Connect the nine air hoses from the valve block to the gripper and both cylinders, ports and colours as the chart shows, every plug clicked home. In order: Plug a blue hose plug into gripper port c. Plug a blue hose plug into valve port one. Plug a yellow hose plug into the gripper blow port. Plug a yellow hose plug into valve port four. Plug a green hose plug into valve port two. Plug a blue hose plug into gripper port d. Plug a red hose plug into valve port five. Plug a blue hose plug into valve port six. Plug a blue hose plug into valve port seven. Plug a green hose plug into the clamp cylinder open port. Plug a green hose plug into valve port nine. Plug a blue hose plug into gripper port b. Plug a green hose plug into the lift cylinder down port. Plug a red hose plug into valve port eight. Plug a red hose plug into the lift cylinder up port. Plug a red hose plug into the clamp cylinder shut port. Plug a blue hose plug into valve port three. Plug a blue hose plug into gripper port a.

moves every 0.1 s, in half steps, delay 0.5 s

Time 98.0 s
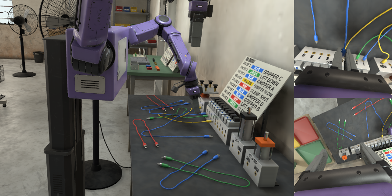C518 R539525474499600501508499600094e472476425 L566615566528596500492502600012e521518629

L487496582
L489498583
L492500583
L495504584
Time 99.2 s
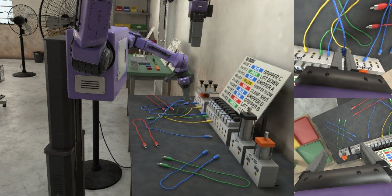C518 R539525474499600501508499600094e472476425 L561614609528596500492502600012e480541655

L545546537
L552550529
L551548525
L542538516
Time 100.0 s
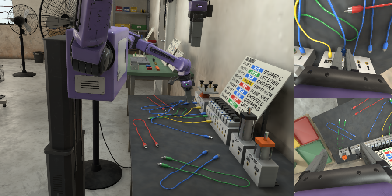C518 R539525475499600501508499600094e472476425 L569624629527596501491501600012e479542655

hold
hold
L502502499
L506502498
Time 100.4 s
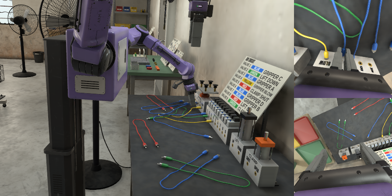C518 R539525474499600501508499600094e472476425 L574629630527596501491501600012e490534652

L509502498
L510502500
L510502500
L507502500
L507500500
L506500501
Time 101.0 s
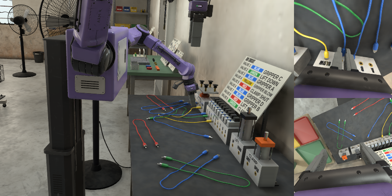C518 R539525475499600501508499600094e472476425 L575629630528596501491501600012e491533652

L506498501
L506500501
hold
L504500499
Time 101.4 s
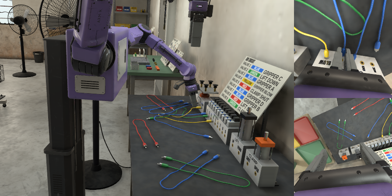C518 R539525475499600501508499600094e472476425 L577630630528596501491501600012e494532651

L506500501
hold
L506500501
L506500501
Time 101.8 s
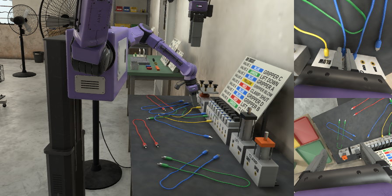C518 R539525475499600501508499600094e472476425 L578629630528596501491501600012e495531650

L508500501
L508500501
L510500503
L511500502
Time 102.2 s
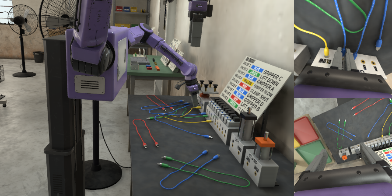C518 R539525474499600501508499600094e472476425 L578629630528596501491501600012e496531650

L511500502
L511500502
L514500502
hold
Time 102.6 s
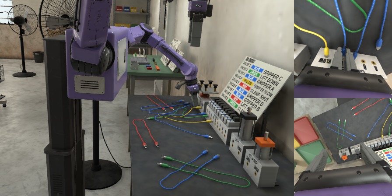C518 R539525474499600501508499600094e472476425 L579629630527596501491501600012e497530649

L514502502
L515502504
hold
hold
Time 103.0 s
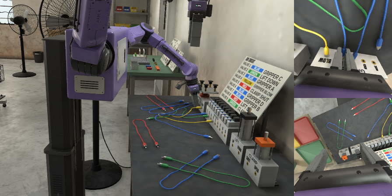C518 R539525474499600501508499600094e472476425 L579629630527596501491501600012e497530649

hold
hold
L506500501
L503500500
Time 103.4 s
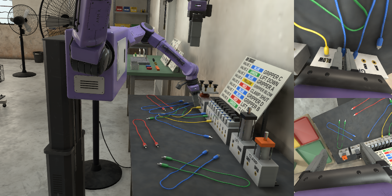C518 R539525474499600501508499600094e472476425 L580629630527596501491501600012e498530649

L500500500
L497500500
L494500499
L493500500
hold
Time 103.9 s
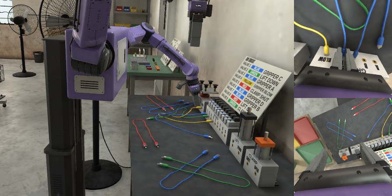C518 R539525474499600501508499600094e472476425 L580629630527596501491501600012e499530649

L493500500
hold
hold
hold
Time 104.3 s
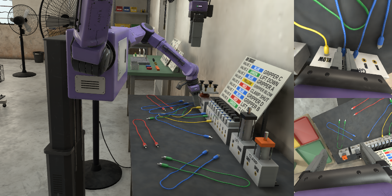C518 R539525474499600501508499600094e472476425 L580629630528596501491501600012e498530649

L496500501500500500514
L496500501500500500511
L500500500
L502498499
L500488497
L493474498
L480460500500506500500
